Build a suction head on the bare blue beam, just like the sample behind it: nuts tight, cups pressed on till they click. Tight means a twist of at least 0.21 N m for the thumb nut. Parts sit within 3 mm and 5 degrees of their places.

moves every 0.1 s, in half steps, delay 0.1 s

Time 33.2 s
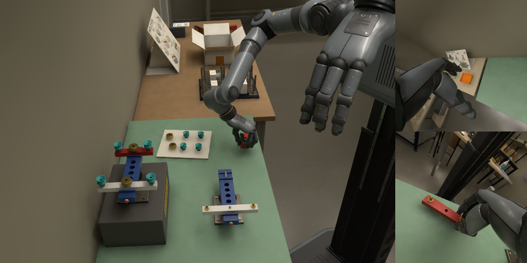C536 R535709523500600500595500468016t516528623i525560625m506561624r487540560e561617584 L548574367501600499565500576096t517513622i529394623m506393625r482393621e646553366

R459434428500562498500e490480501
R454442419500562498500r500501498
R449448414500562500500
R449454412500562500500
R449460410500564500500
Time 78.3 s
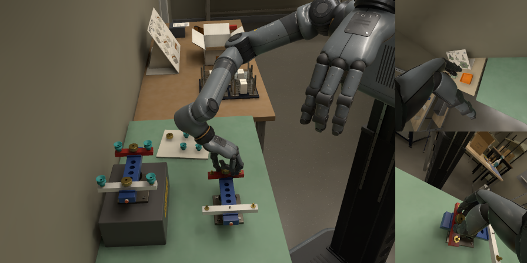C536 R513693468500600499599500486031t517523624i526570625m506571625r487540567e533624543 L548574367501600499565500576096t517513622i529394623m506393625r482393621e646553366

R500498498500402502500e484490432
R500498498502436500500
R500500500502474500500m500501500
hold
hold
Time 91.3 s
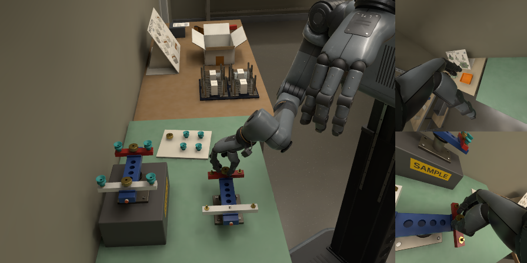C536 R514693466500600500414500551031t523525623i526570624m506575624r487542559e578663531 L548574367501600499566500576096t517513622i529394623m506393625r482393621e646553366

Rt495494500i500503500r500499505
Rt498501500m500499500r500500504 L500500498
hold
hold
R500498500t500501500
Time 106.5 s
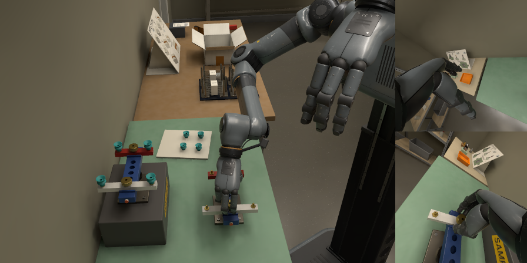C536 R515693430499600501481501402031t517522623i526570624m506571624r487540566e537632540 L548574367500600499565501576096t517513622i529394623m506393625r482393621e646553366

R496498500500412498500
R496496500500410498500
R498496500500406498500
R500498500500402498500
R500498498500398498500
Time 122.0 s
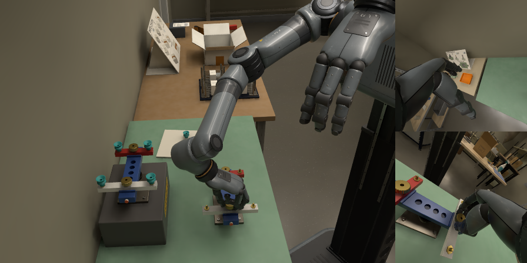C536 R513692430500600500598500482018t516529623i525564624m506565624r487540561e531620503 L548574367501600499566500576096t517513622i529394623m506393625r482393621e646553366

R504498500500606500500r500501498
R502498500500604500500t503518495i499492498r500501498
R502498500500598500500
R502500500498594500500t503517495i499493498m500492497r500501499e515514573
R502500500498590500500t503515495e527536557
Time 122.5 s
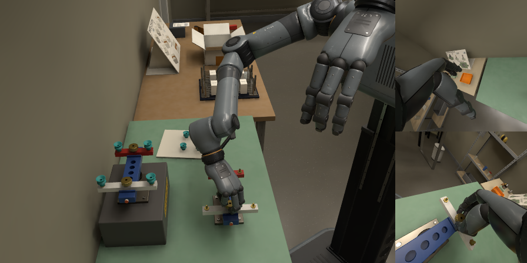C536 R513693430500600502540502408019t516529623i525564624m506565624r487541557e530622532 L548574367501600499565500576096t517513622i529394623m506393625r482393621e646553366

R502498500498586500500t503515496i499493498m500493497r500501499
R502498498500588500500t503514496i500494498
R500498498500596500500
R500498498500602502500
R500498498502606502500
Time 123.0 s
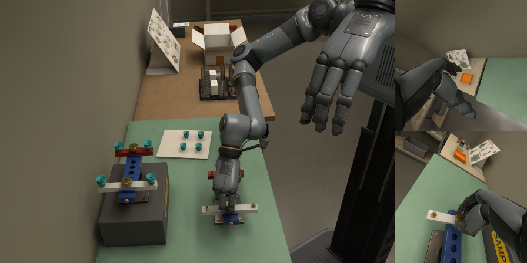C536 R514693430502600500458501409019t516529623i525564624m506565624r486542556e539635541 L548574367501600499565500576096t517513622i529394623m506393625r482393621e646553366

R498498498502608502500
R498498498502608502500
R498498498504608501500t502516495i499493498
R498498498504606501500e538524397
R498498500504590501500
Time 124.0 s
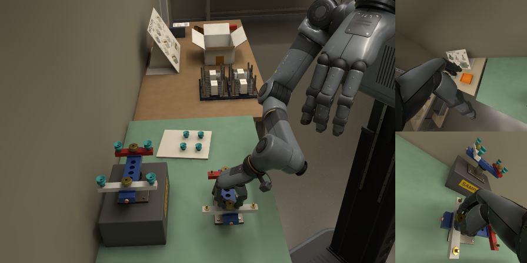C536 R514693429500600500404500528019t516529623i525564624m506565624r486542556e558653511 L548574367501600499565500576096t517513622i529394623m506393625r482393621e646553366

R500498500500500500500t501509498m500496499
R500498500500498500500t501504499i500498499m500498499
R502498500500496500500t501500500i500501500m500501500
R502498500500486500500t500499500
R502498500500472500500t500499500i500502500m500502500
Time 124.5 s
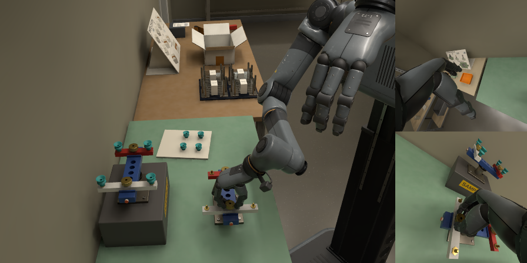C536 R514693429500600500403500526021t517528623i525565624m506566624r486542556e558653511 L548574367500600499565500576096t517513622i529394623m506393625r482393621e646553366

R502498500498446500500t500498500i500502500m500502500
R502500500498416500500t500497500i500502500m500502500e466482583
R502500502498400500500t500498500
R500500504498396500500t500498500r500500501
R500500504498396500500r500499503e453450576
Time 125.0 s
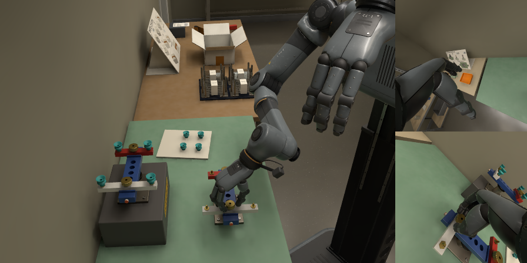C536 R514693429500600501405500468027t517525623i525568624m506569624r486542556e551650527 L548574367500600499565500576096t517513622i529394623m506393625r482393621e646553366

R502500502498398500500t500498500i500501500m500501500r500499505
R502500502498398498500i500502500r500499505
R500500502498398498500r500499506
R498500502498402498500r500499505
R496500502498410498500i500501501r500499504
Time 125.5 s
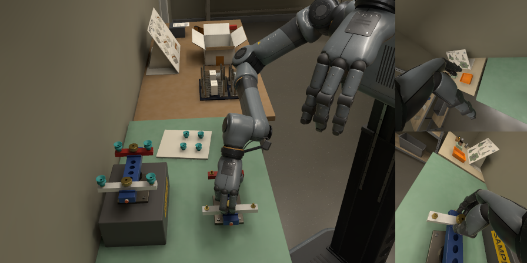C536 R515693430500600501473501404030t517523623i526570624m506570624r487541562e538633540 L548574367500600499565500576096t517513622i529394623m506393625r482393621e646553366

R496498502498414500500m500500501
R496498500500414500500
R500498500500410498500
R502496498500404498500
R500498498500398498500
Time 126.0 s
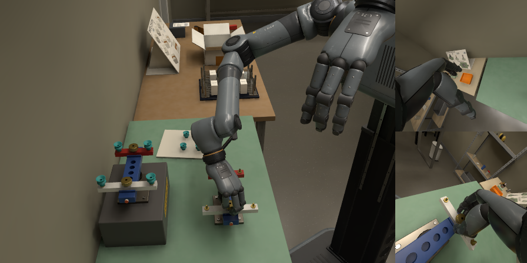C536 R514693430499600500553501415031t517523623i526571625m506570625r487540566e529621529 L548574367500600499565501576096t517513622i529394623m506393625r482393621e646553366

R500498498500396498500
R500498500500396498500
R500500500500396500500
R500500500500396500500
R502498500502396500500
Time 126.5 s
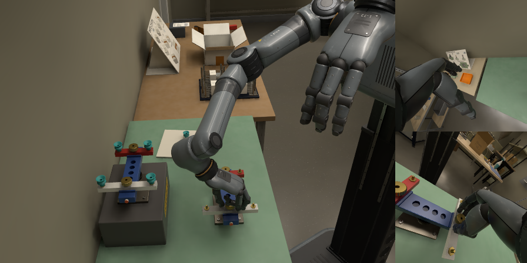C536 R513693430500600499600500495031t517523623i526571625m506570625r487540566e533619499 L548574367501600499565500576096t517513622i529394623m506393625r482393621e646553366

R502498500502406502500
R502498502502444502500
R500498502
hold
hold
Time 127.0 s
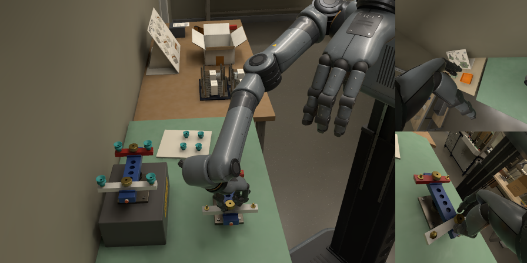C536 R514692430500600500583500556031t517523623i526571625m506570625r487540566e541617481 L548574366500600499565500576096t517513622i529394623m506393625r482393621e646553366

hold
hold
hold
R502500500
hold
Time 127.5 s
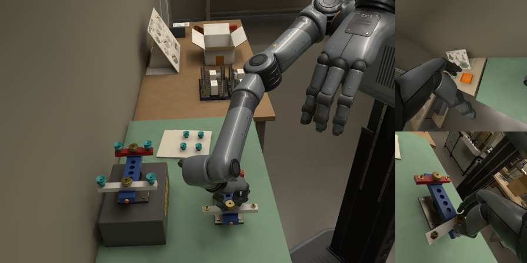C536 R513692430500600500583500555031t517523623i526571625m506570625r487540566e542617481 L548574367500600499565500576096t517513622i529394623m506393625r482393621e646553366

hold
hold
Ri500498500m500499500
R500498500t500504501i499494500m500494500
R498496500i499494500
R498496500500502500500t500501500i499494499m500494499
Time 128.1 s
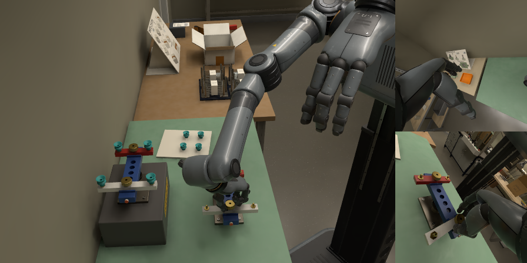C536 R514692430500600500583500555029t517523623i525569625m506569625r487540566e542617481 L548574367500600499565500576096t517513622i529394623m506393625r482393621e646553366

Rt500506498m500498498
R500500502500504500500t501512496i500495498m500496497r500500497
R500498500500512500500t501517495i500494498m500495497e493492507
R502498500500546500500t502520494i499492497m500493497r500500497
R502498502500584500500t502521494i499491497m500492497r500500497
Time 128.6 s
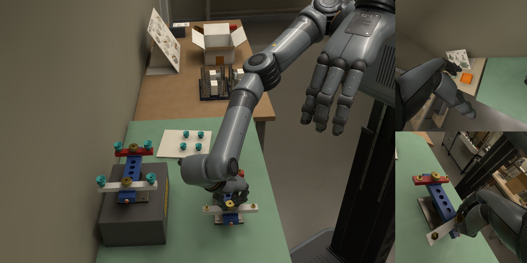C536 R513692430500600500586500551020t517527623i525564624m506564623r487540564e541616482 L548574367501600499565500576096t517513622i529394623m506393625r482393621e646553366

R502498502500602500500r500500497
R502496502500606500500t503523493i499489497m500490497r500500497e456518618
R502498502500606498500t503522493r500500497
R502498500500606498500t504520494
R502498500500606500500t504519494i499491497m500491496r500501498
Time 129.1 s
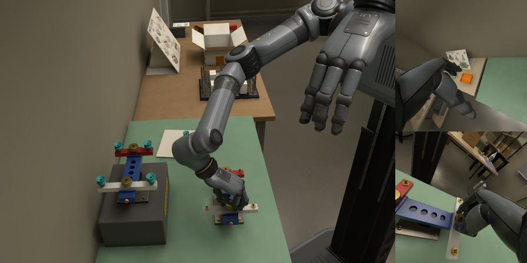C536 R513693430500600501594500465019t515528623i525563624m506564624r487540560e530620509 L548574367501600499566500576096t517513622i529394623m506393625r482393621e646553366

R502498502500606500500t504517495m500492497e495498607
R502500502500600500500t503516496i499492498r500501499
R502500502500594500500t503514496i499493498m500493498r500501499e515512575
R502498502500590500500t503513497r500501499e527538559
R504498500498586500500m500493498r500501499
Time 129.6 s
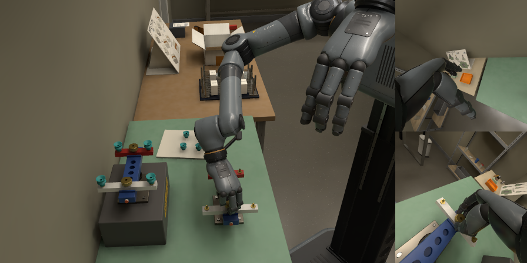C536 R513693430500600501525501403019t516528623i525564624m506564624r487541558e530622535 L548574367501600499565500576096t517513622i529394623m506393625r482393621e646553366

R504498500498586502500t503512497i499493498r500501499
R502498500500594502500m500493498
R502498500500604500500t503511497i499494498
R502500500502606502500t502510497
R502500498502608502500
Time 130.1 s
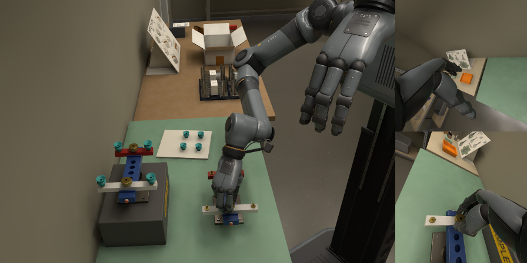C536 R514693430502600500442501418020t517528623i525564625m506565625r486543556e542639539 L548574367501600499565500576096t517513622i529394623m506393625r482393621e646553366

R500500498502606502500i499492498m500493497
R500500500504606501500t502512497m500493497e543538408
R500500500504606500500t502514497m500493497
R502500498504594500500
R504498500504554501500
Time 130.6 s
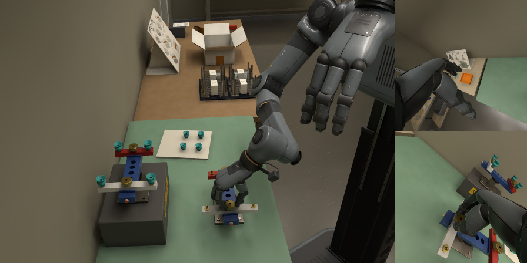C536 R514693429501600499400501504019t517527623i525563625m506564624r486543556e555652519 L548574367501600499565500576096t517513622i529394623m506393625r482393621e646553366

Rt502513497
hold
Rt502510497i499494498m500494498
Rt501507499i500496499m500496499
R504498498500498500500t500502500i500499500m500499500
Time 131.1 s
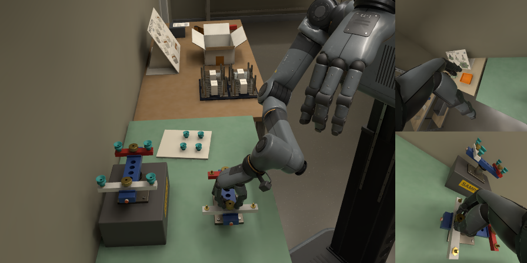C536 R514693429500600500404500527019t517528623i525564625m506565624r486543556e558653511 L548574367501600499566500576096t517513622i529394623m506393625r482393621e646553366

R503498496500492500500t500499500i500501500m500501500
R504500498500482500500t500499500i500501500
R502500498500462500500t500498500i500501500m500501500e482494536
R502500500500432500500t500497500i500502500m500502500
R502500502498408500500t500496499i500503499m500503499
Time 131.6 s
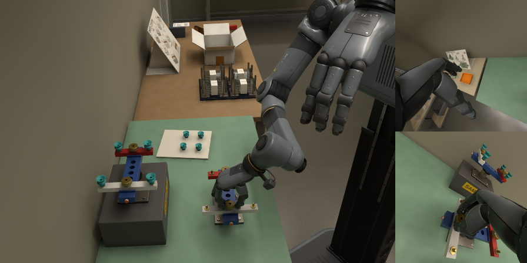C536 R514693429500600500401500512023t517527624i525566625m506567625r486543556e556653515 L548574367500600499565500576096t517513622i529394623m506393625r482393621e646553366

R502500504498398500500t500497500m500503499e457468594
R502498504498398500500i500502500
R500498502498398500500i500502500r500499504
R500500502498396500500r500499505e448434553
R500500502498396498500m500500501r500499505
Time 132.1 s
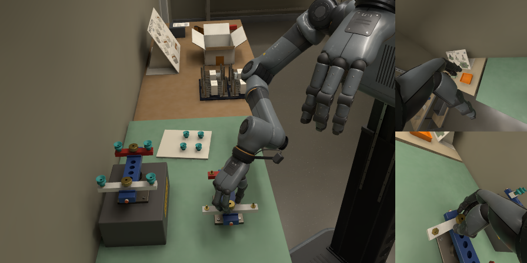C536 R515693429500600501430501429031t517523624i526570625m506571624r486542557e545644536 L548574367500600499565501576096t517513622i529394623m506393625r482393621e646553366

R500500502498398498500r500499505
R498500502498406498500r500499505
R496500502498412498500r500499504
R496498500498414498500
R496496500498412500500r500500501
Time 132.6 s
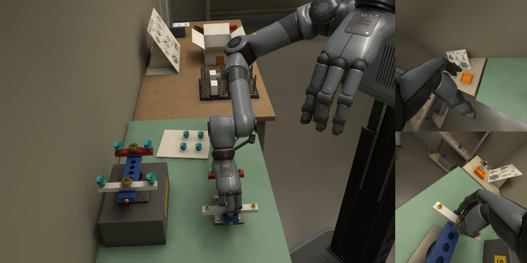C536 R515694430500600501513501401031t517523624i526570624m506571625r487541565e531623537 L548574367500600499565501576096t517513622i529394623m506393625r482393621e646553366

R498496498498408500500r500500501
R500498500500402498500
R500498500500398498500
R500498498500396498500
R500498498500396500500
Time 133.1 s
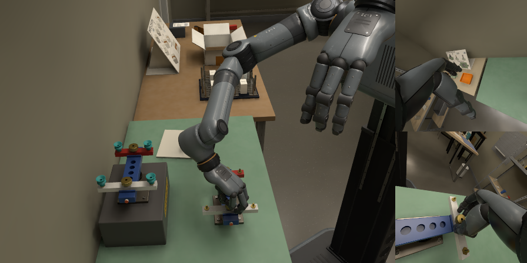C536 R514693430499600499585500447031t517523624i526570624m506571625r487540567e529621516 L548574367501600499565501576096t517513622i529394623m506393625r482393621e646553366

R500500500500396500500
R500500500502396502500
R502500500502396502500
R500498500502420500500
R500498500502460500500
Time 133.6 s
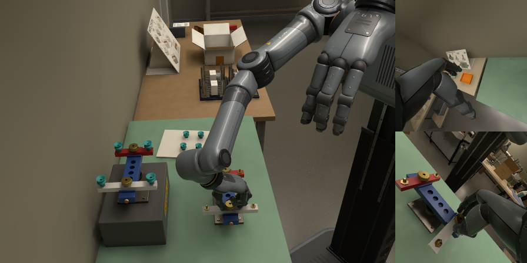C536 R514693430500600499592500540031t517523624i526570624m506571625r487540567e539617485 L548574367501600499565500576096t517513622i529394623m506393625r482393621e646553366

R500500502
hold
hold
hold
R500498500t500503500i500498500m500497500
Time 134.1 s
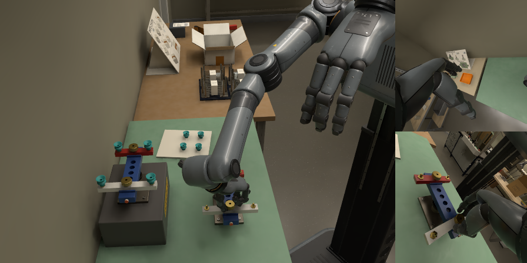C536 R514693430501600500583500556031t517523624i526570624m506571625r487540567e542617481 L548574367501600499565500576096t517513622i529394623m506393625r482393621e646553366

R498496500t500505500i500496500m500494500
R498496502500502500500t500505500
R498498502500504500500t500499500i500496500m500495500
R500500502500504500500t500499500i500496501
R502500500500510500500t501508498i500498499m500497498r500500499
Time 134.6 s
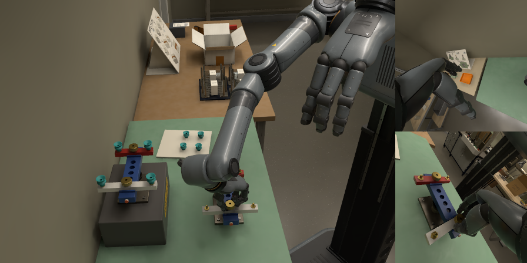C536 R513692430500600500584500554024t517525624i525566624m506565625r487540567e541616481 L548574367501600499565500576096t517513622i529394623m506393625r482393621e646553366

R502500500500546500500t501516496i500496498m500494497r500500497e474498535
R500500500500584500500t501514497m500495498
R500500504502602500500t501514496i500496499m500495498r500500497
R502498504500606500500t502516496i500494499m500494498r500500497
R502498504500608498500t503518495i499493498m500492497r500500497e467518627
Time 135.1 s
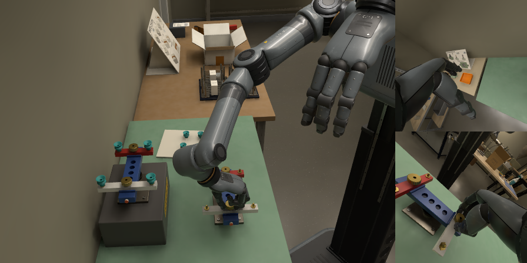C536 R513693430499600501600501504020t516527623i525565624m506563624r487540564e534618495 L548574366500600499565500576096t517513622i529394623m506393625r482393621e646553366

R504498503500608498500t504519495i499492498r500500497
R504498501500606498500t504519494m500491496r500500497
R504498501500606500500t504518495i499493498
R504498501500600500500t504517495i499494498m500492497r500501497e501494591
R504500501498592498500t504515495m500493497e511506573
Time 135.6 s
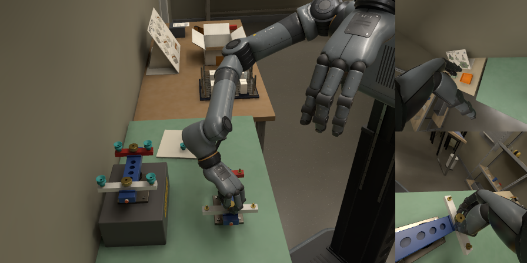C536 R513693430499600502558502418019t516528623i525564624m506563624r487540559e529622527 L548574366501600499565500576096t517513622i529394623m506393625r482393621e646553366

R504500501498588498500t504515496e525532559
R506498501500586500500t503514496r500501499
R506498499500586500500t503515496r500502499
R506498497498594500500m500491497
R504498498498602500500
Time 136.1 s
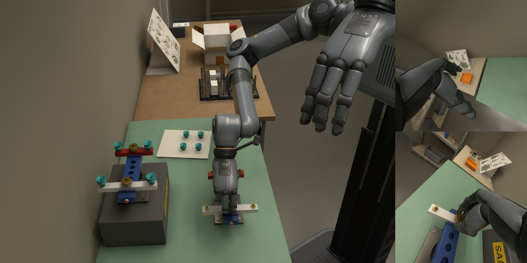C536 R513693430501600501479501402019t516529623i525565624m506564624r486542556e536630540 L548574367501600499565500576096t517513622i529394623m506393625r482393621e646553366

R504498498500608502500
R502498498502608502500
R502498498502606500500
R502498498502606500500m500492497
R500498496502608502500e540528398
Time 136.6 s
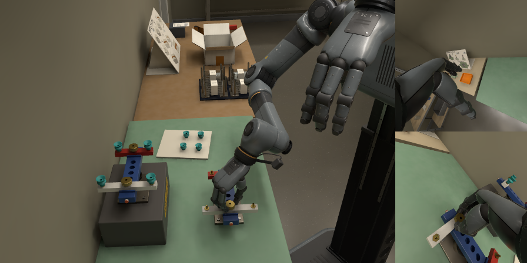C536 R514693430501600500407501463019t517528623i525565624m506564624r486543556e550649529 L548574367501600499565500576096t517513622i529394623m506393625r482393621e646553366

R501498496502596502500
R502498498502558502500
hold
R502498498
R502498498500500500500
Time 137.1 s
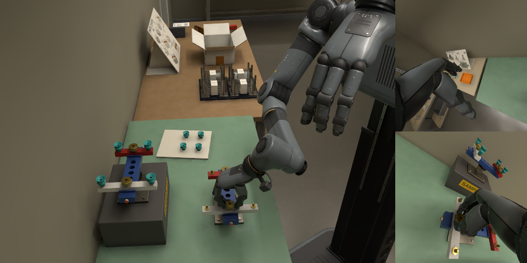C536 R514693429500600500404500527019t516528623i525565624m506564624r486543556e558653512 L548574366501600499565500576096t517513622i529394623m506393625r482393621e646553366

Rt502510497i500496499m500495498
R501498496500498500500t501503500i500499500m500498500
R501498496500494500500t500499500i500501500m500501500
R501498496500482500500t500499500i500501500m500501500
R503498496500464500500t500498500i500502500m500502500
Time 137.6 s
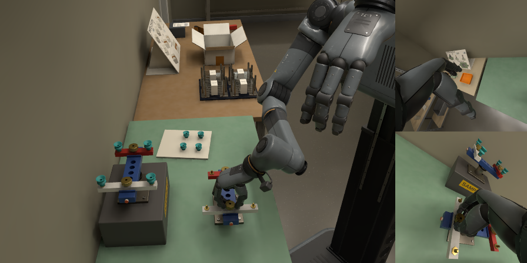C536 R514693429500600500403500526021t516527624i525566624m506565625r486543556e558653512 L548574367501600499565500576096t517513622i529394623m506393625r482393621e646553366

R502500498498434500500t500497500i500502500e472488566
R502500500498408500500t500497500i500503500m500502499
R502500504498396500500i500501500
R502500504498392500500e454456586
R502500504498392500500t500499500m500501500r500499502
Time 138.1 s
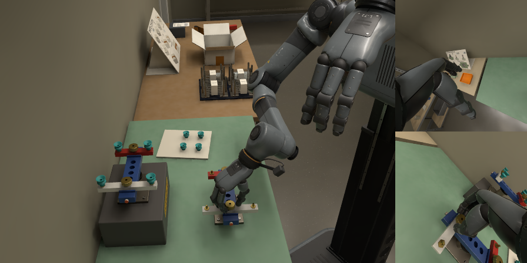C536 R514693429500600500408500461028t516524623i526569624m506568624r486543556e550649529 L548574367500600499565500576096t517513622i529394623m506393625r482393621e646553366

R500500502498394500500m500501500r500499503
R500500502498398498500i500501500r500499505
R500500502498402498500r500498506
R498500502500408498500t501500500i500502500r500498506
R496500502500412500500r500499505
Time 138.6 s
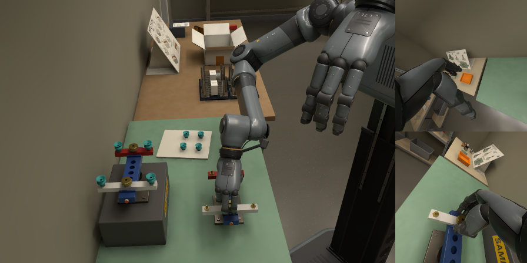C536 R515693429500600501481501402029t516523623i526569624m506570624r487542561e536631540 L548574367500600499565501576096t517513622i529394623m506393625r482393621e646553366

R494498503498412498500
R496500502500410498500r500500502
R500496498500406498500
R500498498500400498500
R500498500500396498500
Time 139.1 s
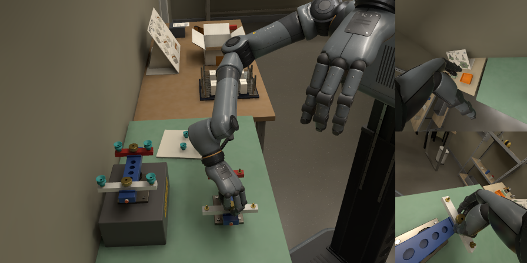C536 R514693430499600500561501421030t517523623i526570624m506570624r487540566e529621526 L548574367500600499565501576096t517513622i529394623m506393625r482393621e646553366

R500498500500394498500
R500498500500392500500
R502500500500396500500
R502500502502408500500t500499500
R498498502502442500500
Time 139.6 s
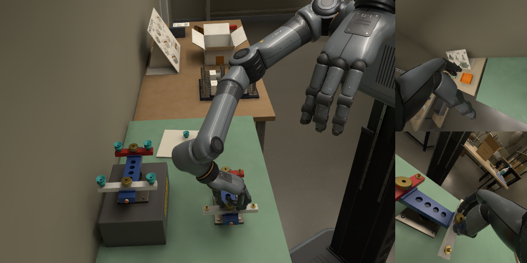C536 R514693430500600499600500506030t517524623i526570624m506570624r487540567e534619496 L548574367501600499565500576096t517513622i529394623m506393625r482393621e646553366

R496496502502476502500t499499500
R498498502502492502500
hold
hold
hold
